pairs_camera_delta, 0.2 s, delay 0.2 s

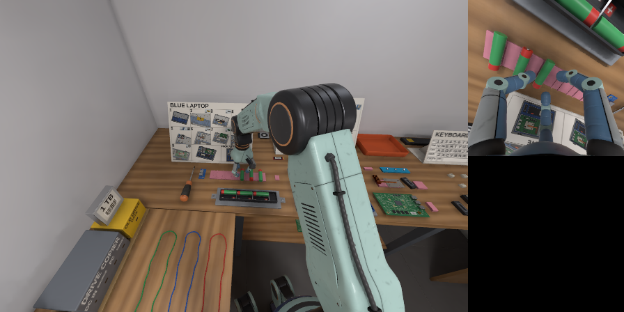R 33 67 779, 0 72 70, -100 -6 6, 40, tips 0 -28 147, 24 14 147, -24 14 146. Base. Camera 637, 0 -72 -70

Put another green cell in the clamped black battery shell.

position x=+0 y=+1 z=+2 rotation rx=+0.2 ry=-0.9 rz=-0.9 grip=+1 thumb thumb_x=+0 thumb_y=+0 thumb_z=+0 index index_x=+0 index_y=+0 index_z=+0 middle middle_x=-1 middle_y=+0 middle_z=+0
